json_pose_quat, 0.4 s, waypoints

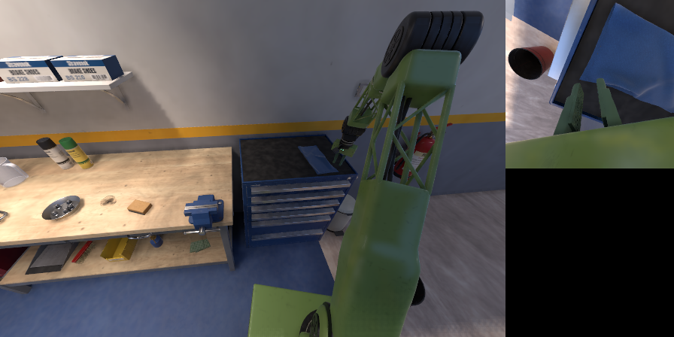R 833 -178 1016, 0 0 -100, 54 84 0, 24. Base. Head 8 42. Camera 23 206 1652, 74 10 -67, 14 -99 0
{"arm": {"position": [0.833, -0.178, 1.016], "rotation": [0.001, -0.283, -0.959, -0.001], "gripper": 0.024}, "base": [0.000, 0.000, 0.000], "head": [0.138, 0.732]}

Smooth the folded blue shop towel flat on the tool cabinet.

{"arm": {"position": [0.841, -0.186, 0.997], "rotation": [0.002, -0.352, -0.936, -0.001], "gripper": 0.020}, "head": [0.140, 0.733]}
